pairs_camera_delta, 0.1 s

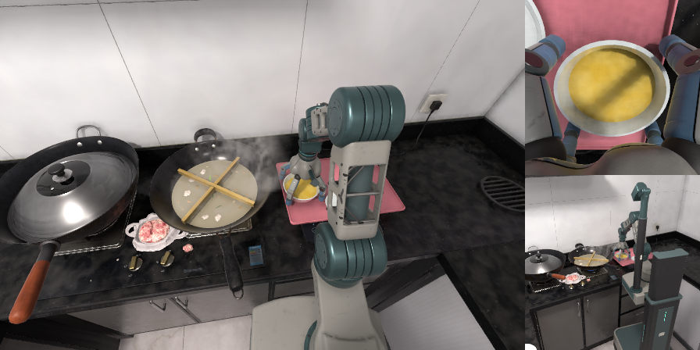R 143 43 864, 0 66 75, -80 -45 39, 149, tips 0 -84 158, 84 0 158, 0 84 158, -84 0 158. Base. Head 2 49. Camera 757, 0 -66 -75

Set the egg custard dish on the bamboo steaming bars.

position x=+0 y=+0 z=+0 grip=-22 thumb thumb_x=+0 thumb_y=+12 thumb_z=+0 index index_x=-10 index_y=+0 index_z=+0 middle middle_x=+0 middle_y=-11 middle_z=+0 ring ring_x=+11 ring_y=+0 ring_z=+0 | head pan=+0.1 tilt=+0.0
